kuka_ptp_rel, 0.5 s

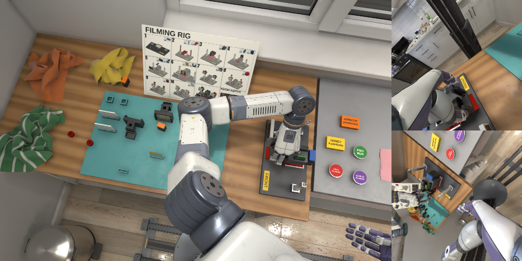R joints 39 64 -60 111 -58 65 -100, 365 -130 278, -47 88 4, 19 15 -97, 96, tips 15 -12 123, 21 106 124, 4 106 125, -13 107 122, -28 104 102. L joints 36 38 -48 90 86 -101 -103, 421 194 128, 0 0 -100, 80 61 0, 53, tips 15 -10 124, 24 -78 125, 6 -79 125, -10 -42 56, -22 -42 51. Torso joints 904. Base. Camera 38 188 1139, 21 23 -95, 74 -68 0

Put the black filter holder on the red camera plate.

R: PTP_REL {A1 -0.01, A2 0.00, A3 0.01, A4 -0.06, A5 0.04, A6 0.03, A7 -0.06}
L: PTP_REL {A1 -0.67, A2 0.51, A3 0.30, A4 -0.28, A5 -0.18, A6 0.85, A7 -0.93}
L: GRIP(38.6)
